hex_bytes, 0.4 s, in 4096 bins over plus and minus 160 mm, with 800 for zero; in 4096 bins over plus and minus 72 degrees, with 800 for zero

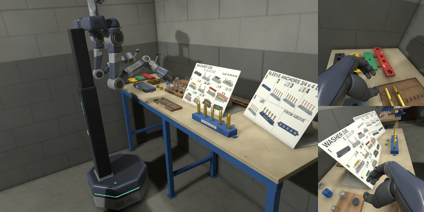R 66 424 1685, 63 71 31, 44 0 -90, 25, tips 15 27 124, 23 67 125, 6 68 125, -10 41 66, -21 39 60. L -207 426 2183, 60 71 37, 53 0 -85, 26, tips 15 -26 125, 24 -68 125, 6 -67 125, -10 -40 66, -21 -39 59. Base. Camera 595, -3 35 93, 100 8 0

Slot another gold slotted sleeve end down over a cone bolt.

7FE809800800800800BB78008008008008008008008008008008008008008008008018087FC800800800BA1800800800800800800800800800800800800800800800A27D4E7FD
